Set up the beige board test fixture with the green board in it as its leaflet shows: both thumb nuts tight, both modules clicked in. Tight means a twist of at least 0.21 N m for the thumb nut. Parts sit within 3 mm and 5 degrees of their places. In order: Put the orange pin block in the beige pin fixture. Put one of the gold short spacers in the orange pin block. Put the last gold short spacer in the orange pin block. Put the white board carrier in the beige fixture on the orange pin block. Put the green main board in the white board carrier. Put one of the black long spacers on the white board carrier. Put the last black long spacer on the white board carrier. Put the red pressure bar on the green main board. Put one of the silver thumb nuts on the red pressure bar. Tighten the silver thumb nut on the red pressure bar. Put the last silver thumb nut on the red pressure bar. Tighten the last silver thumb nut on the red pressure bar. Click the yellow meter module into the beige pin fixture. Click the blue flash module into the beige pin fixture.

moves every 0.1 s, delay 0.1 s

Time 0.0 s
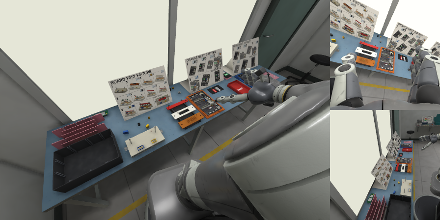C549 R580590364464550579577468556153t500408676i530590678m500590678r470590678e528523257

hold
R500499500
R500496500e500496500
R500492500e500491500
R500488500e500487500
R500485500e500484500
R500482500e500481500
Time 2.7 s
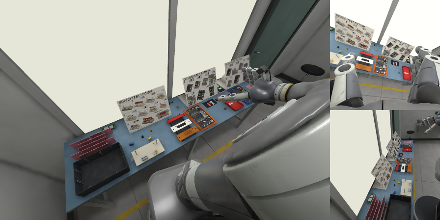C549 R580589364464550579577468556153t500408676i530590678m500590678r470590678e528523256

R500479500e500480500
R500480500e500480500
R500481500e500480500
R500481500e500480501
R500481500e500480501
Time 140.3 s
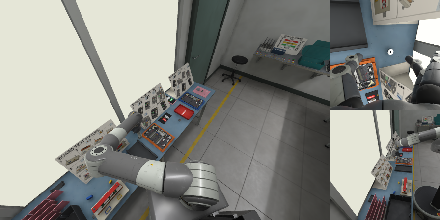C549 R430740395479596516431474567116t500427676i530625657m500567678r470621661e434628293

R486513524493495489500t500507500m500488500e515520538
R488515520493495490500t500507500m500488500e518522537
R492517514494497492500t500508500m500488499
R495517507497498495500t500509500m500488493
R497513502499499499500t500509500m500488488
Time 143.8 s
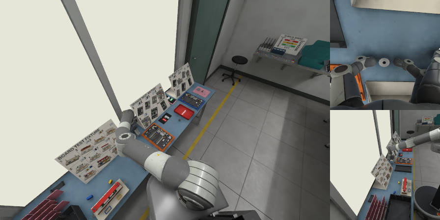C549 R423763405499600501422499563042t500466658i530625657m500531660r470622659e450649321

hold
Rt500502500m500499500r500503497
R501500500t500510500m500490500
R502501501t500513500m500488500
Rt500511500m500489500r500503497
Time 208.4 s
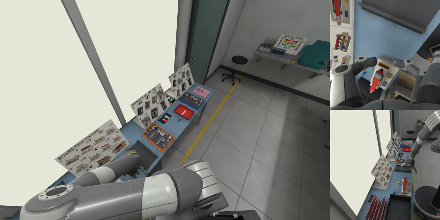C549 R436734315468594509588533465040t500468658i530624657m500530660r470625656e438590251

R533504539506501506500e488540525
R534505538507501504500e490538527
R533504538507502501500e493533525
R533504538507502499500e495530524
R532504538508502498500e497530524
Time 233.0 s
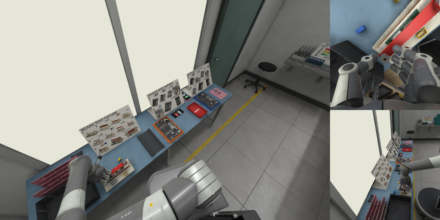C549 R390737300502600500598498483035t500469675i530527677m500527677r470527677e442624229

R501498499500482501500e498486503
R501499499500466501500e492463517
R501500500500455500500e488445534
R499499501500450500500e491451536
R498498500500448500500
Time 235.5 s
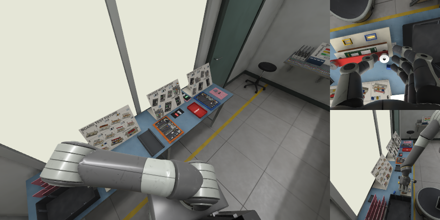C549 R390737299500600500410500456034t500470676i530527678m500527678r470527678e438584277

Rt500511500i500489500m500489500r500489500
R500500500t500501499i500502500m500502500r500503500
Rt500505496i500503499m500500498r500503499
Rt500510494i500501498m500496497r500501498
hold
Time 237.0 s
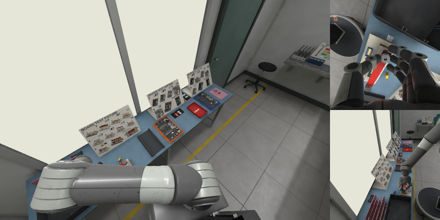C549 R390737300501600500416501555022t500478675i530516676m500523678r470516676e437588266

R499499500500550500500m500490497e500512474
R499499500501550500500i500499500r500499500
R500499500501549500500
R500500501500549500500t500510497m500489497
R500499501500549500500
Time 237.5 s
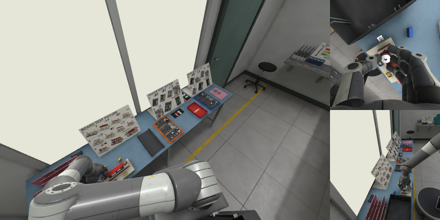C549 R390737300500600500498500600022t500479675i530515676m500523678r470515676e437594253

R501499500500549500500e501515480
R501500500500549500500
R501500500500549500500
R502500500500549500500
R502500500500549500500e503517483
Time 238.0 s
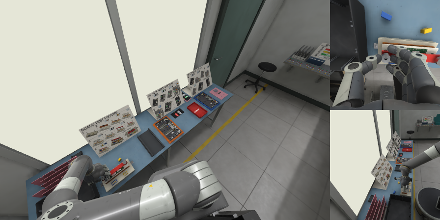C549 R389737300500600500581500559022t500479676i530515676m500524678r470515676e438602243

R502500499500549500500
R502500499500549500500
R502500499500549499500
R502500498500549499500e504517487
R502500498500549500500
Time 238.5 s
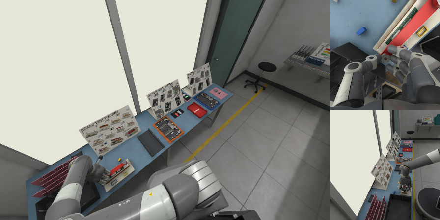C549 R390737300501600500595499467022t500479676i530515676m500523678r470515676e439611236

R501500497500550500500
R501500497500543500500e503513491
R501500497500524500500
hold
hold
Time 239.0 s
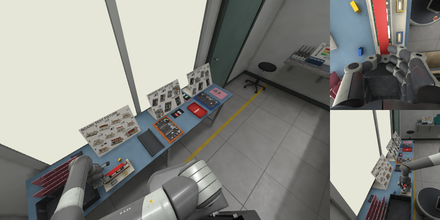C549 R390737300500600501551500414021t500478676i530515676m500523678r470515676e441619231

R500500500500500500500
hold
Rt500511496i500499500m500488496r500499500
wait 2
R500500500500500500500
hold
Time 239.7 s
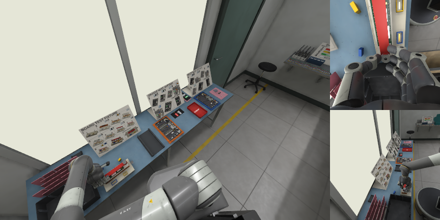C549 R390737300500600501551500414021t500479676i530514676m500523678r470514676e441619231

hold
hold
R500500500500500500500
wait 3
R500499498500501500500t500507498m500490497
R501499496499501500500t500502499m500497499
R501499496499495500500t500499500i500501500m500501500r500501500
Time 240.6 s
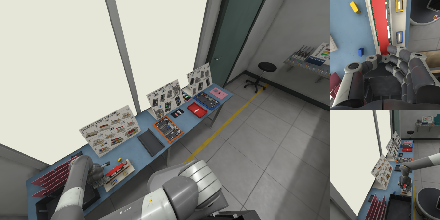C549 R390737300501600500550500413021t500479676i530514676m500523678r470514676e441619231

R500499497500487500500t500499499i500503500m500503500r500503500
R501500499500470500500t500498499i500504500m500504500r500504500e494470518
R501500499500454500500t500497499i500506500m500505500r500506500e489450536
R499499499499447500500t500492500i500511502m500507500r500511502
R499498499499446500500t500492500i500511502m500503500r500511502
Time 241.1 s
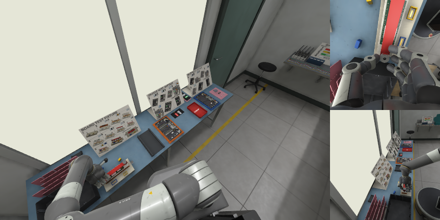C549 R390737300501600500582500443030t500474676i530518676m500527678r470518676e438606239

R500499499500447500500t500495500
R500499500500447501500i500505501r500504501
R501500501500447500500r500502501
R501499501500447500500r500502500
R500499500500447500500r500501500
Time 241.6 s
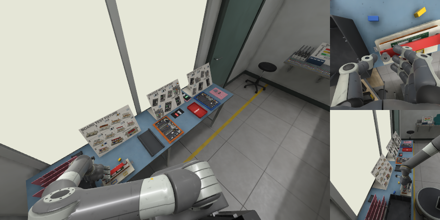C549 R390737300500600500591500542040t500467676i530529678m500530678r470529678e437595251

R500499500500447500500
R501500500499448500500
R501500500499448500500
R500500500500447500500
R500499500500447500500
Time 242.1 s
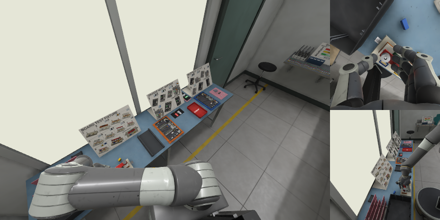C549 R390737300500600500510500600040t500467676i530530678m500530678r470530678e437588265

R501499500500447500500
R500499501500448500500e502495521
R500500500499448499500
R501500500499447499500
R500500501500447500500
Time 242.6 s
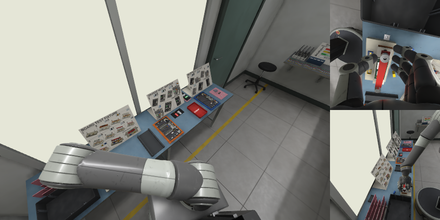C549 R390737300501600500419500559040t500467676i530530678m500530678r470530678e438584278

R500500500500447501500
R500499499500448500500
R501499500500452500500
R500500501499471500500
R500500500499491500500
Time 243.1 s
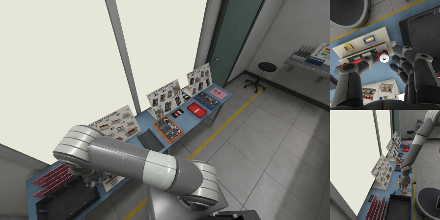C549 R390736300500600500407500462040t500467676i530530678m500530678r470530678e440583290

R500500500500499500500
R501500500t500504500i500496500m500495500r500496500
Rt500512500i500488500m500487500r500488500
Ri500488500m500487500r500488500
R500500500t500512500i500488500m500492500r500489500
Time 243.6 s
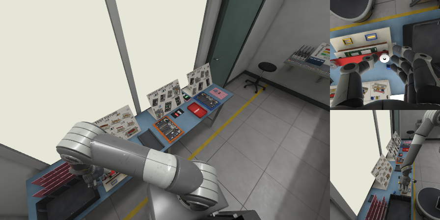C549 R390737300500600500411500455031t500471676i530526678m500525679r470526678e440583291

Rt500499500i500494500m500499499r500495500
Rt500503498i500499499m500495498r500500499
Rt500508497i500499499m500492498r500499499
Rt500513495i500497498m500490497r500497498
Rt500515495i500496498m500490497r500495498
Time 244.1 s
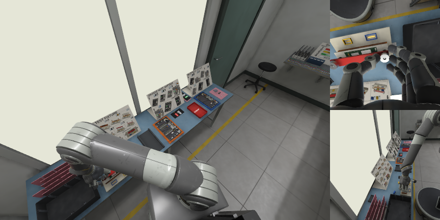C549 R390737300500600500411500455023t500475676i530516678m500521679r470516677e440583291

hold
R499500499500503500500t500513496
R499500499500521500500m500489496e497500487
R499500499500541500500
R499500499500549500500
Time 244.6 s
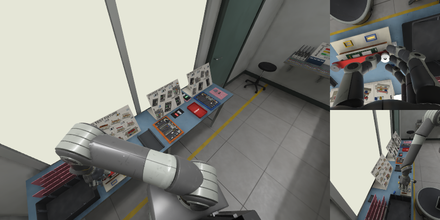C549 R390737299500600500405500468021t500477676i530512676m500522679r470512676e440583289

R499500499500550500500
R499500499500550500500
R499499499500550500500
R499499500500550500500
R499500500500550500500
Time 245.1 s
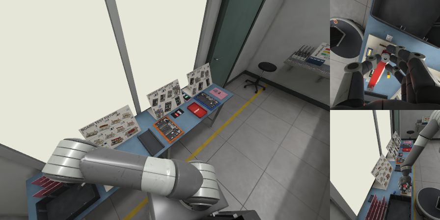C549 R390737300500600500419500559021t500478676i530512676m500523679r470512676e438584278

R499500500500549500500
R499500500500549500500
R500500500500549500500
R500500500500549500500e498511473
R500500500500549499500i500499500m500485496
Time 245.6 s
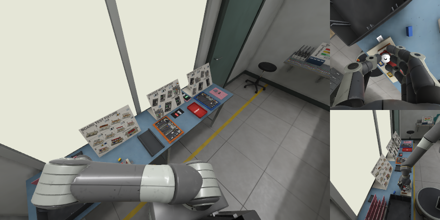C549 R390737299500600500502500600021t500479676i530512676m500523679r470512676e437587266

R501499500500549499500
R501500500501549500500
R501500500501550500500
R502500500500549500500
R501500499500549500500
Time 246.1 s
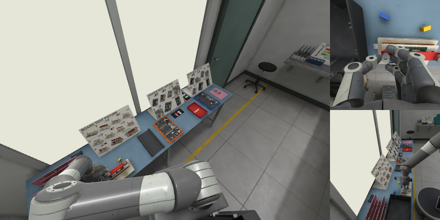C549 R390737300501600500584499555021t500479676i530511676m500523679r470512676e437594253

R501500499500549500500
R502500499500549500500
R502500499500549500500
R501500498500549500500e503517481
R501500498500550500500
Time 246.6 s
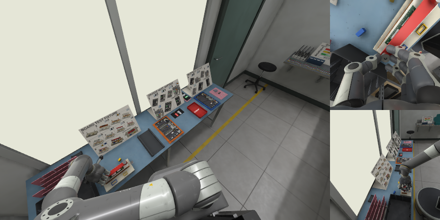C549 R390737300500600500593500463021t500478676i530511676m500523680r470512676e438602243

R501500498500546500500
R501500498500528500500
hold
hold
hold
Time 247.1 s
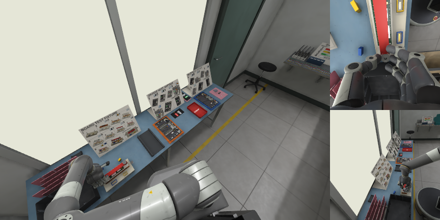C549 R390737300500600500552500415021t500478676i530511676m500522680r470512676e439608237

R500500500500500500500
hold
hold
hold
R500500500500500500500
hold
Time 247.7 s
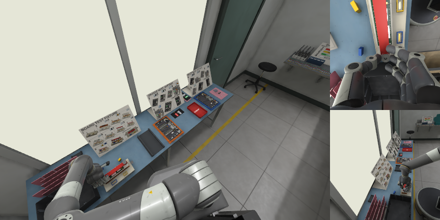C549 R390737300500600500551500414021t500478676i530511676m500523680r470512676e438608238

hold
hold
R500500498500500500500t500507497m500489496
R501500497t500502499m500497499
R501500497499495500500t500499500i500501500m500501500r500501500
R500500498499487500500t500498500i500503500m500503500r500503500
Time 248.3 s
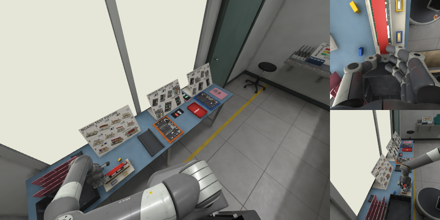C549 R390737300500600500551500414023t500477676i530511676m500523680r470512676e439608237

R500500498500470500500t500498500i500504500m500504500r500504500
R501500499500455500500t500497500i500506501m500505500r500506501
R501500500500449500500t500490499i500514501m500507499r500513501
R501500500500447500500t500490499i500514502m500505499r500513502e498486515
R501500500500447500500t500494500m500502499
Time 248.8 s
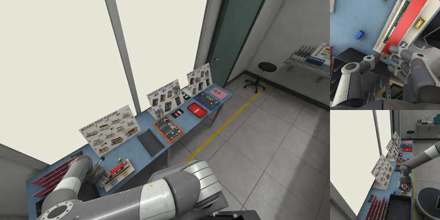C549 R390737299500600500595500470037t500470676i530522677m500530679r470522676e438602243

R500500500500447500500t500499500i500505501r500505501
R500499501500447500500
R501499501500447500500t500502500i500502500r500502500
R500499500500448500500
R500500500500447500500t500501500
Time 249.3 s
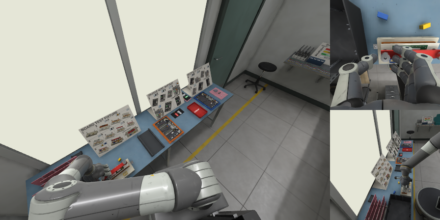C549 R390736300500600500574500567040t500467676i530529678m500530678r470529678e437593254

R500500500500447500500
R500499500499448500500
R501499500499448500500e501491521
R501500500500447500500
R501500500500447500500
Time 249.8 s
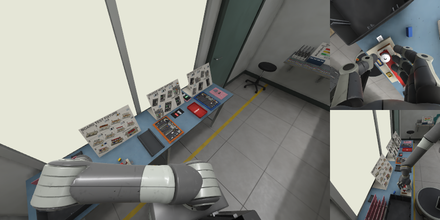C549 R390737299500600500480500598040t500468676i530530678m500530678r470530678e437587267

R500499501500448500500
R500499501500448500500
R500500500500447500500
R500500500500447500500
R500500500499448499500
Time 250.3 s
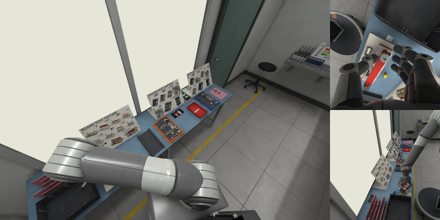C549 R390737300500600500405500532040t500468676i530530678m500530678r470530678e438584280

R501500500499448499500
R501500500500450500500
R500499500500468500500
R500499500500490500500
hold
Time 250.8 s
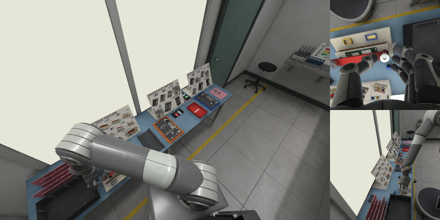C549 R390737300501600500411500454040t500468676i530530678m500530678r470530678e440583290

Rt500503500i500497500m500496499r500498500
Rt500511500i500489500m500487499r500489500
Rt500512500i500489500m500488500
Rt500512500i500488500m500488500r500489500
Rt500501499i500501500m500501500r500501500
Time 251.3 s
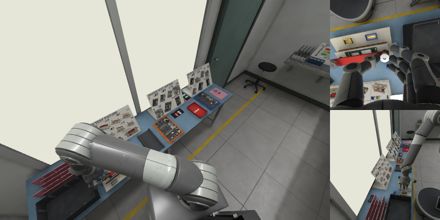C549 R390737300500600500411500455023t500475676i530521678m500522679r470521678e440583290

Rt500505497i500502499m500498498r500502499
Rt500509496i500500499m500495497r500500499
Rt500511496i500497499r500497499
Rt500512496i500495499m500492498r500496499
Rr500496499
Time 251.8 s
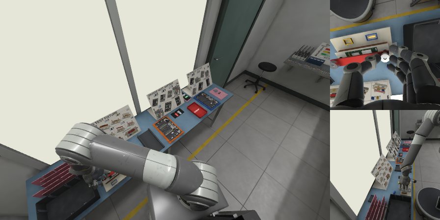C549 R390737300501600500411501455022t500477675i530518677m500522678r470519677e440583290

R499500499500502500500m500491497
R499500499500519500500
R499500499500539500500m500490497
R499500499500548500500i500499500r500499500
R499500499500550500500e496502477
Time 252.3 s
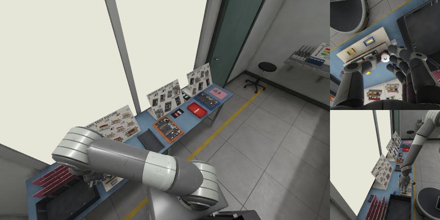C549 R390737300501600500400501493022t500478675i530516676m500522678r470516676e439583287

R499500499500550500500
R499500499501550501500
R499500500501550500500
R499500500500549500500
R499500500500549500500
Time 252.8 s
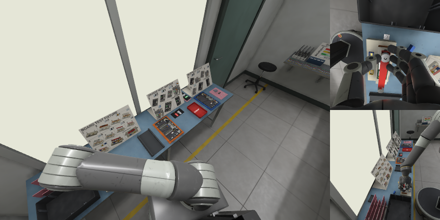C549 R390737300501600500438501579022t500478675i530515676m500523678r470515676e438585275

R500500500500549500500
R500500500501549500500
R500500500501549500500
R500500500500549500500t500510497i500499500m500488497e499511475
R501500500500549500500
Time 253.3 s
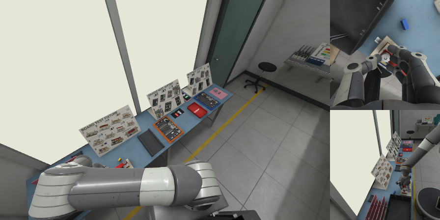C549 R390737300501600500529500596022t500479675i530515676m500523678r470515676e437589264

R501500500501549500500
R501500500501549500500
R501500500500549500500m500486496r500499500
R501500500500549500500
R502501499500549500500
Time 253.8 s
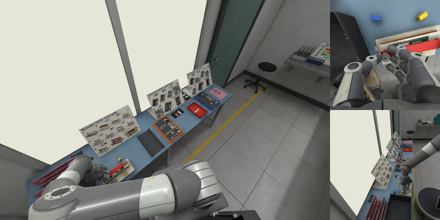C549 R389737300500600500595500531021t500479675i530514676m500523679r470515676e437595251

R502500499500549500500
R501500499500549500500e502517480
R501501498500549500500
R501501498500550500500
R501501498500547499500
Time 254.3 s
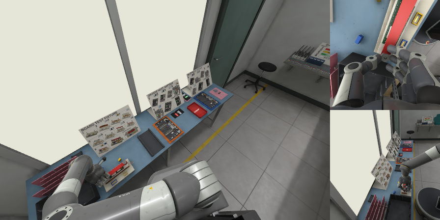C549 R390737300500600500580500440021t500479676i530514676m500523679r470514676e438604241

R501501498500530499500
hold
hold
hold
R500500500500500500500
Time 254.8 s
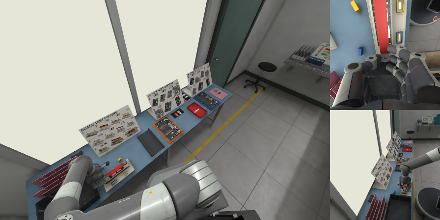C549 R390737300500600500552500415021t500478676i530514676m500522679r470514676e439608237

hold
hold
hold
R500500500500500500500
hold
hold
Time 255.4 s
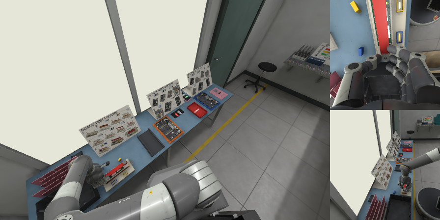C549 R390736300500600501551500414021t500479675i530514676m500523679r470514676e438608237

hold
R500500498500500500500t500508498i500499500m500489497r500499500
R501501497499501500500t500503499m500496499
R501501497499495500500t500499500i500501500m500501500r500501500
R500501498499486500500t500498500i500503500m500502500r500503500
R500501498500470500500t500497500i500505500m500504500r500505500
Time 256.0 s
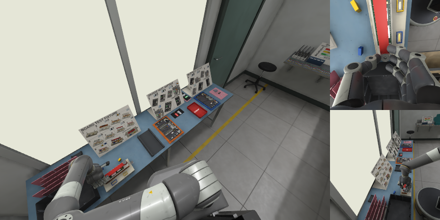C549 R390737300500600500555500416024t500477676i530514676m500523679r470514676e439608237

R501500499500455500500t500497499i500505500m500505500r500505500
R501500500500449500500t500491499i500512501m500507499r500511501
R501500501500448500500t500491499i500511501m500504499r500511501e498486515
R501499501500447500500t500494500i500509501r500509501
R500499500500447500500t500499500r500505501
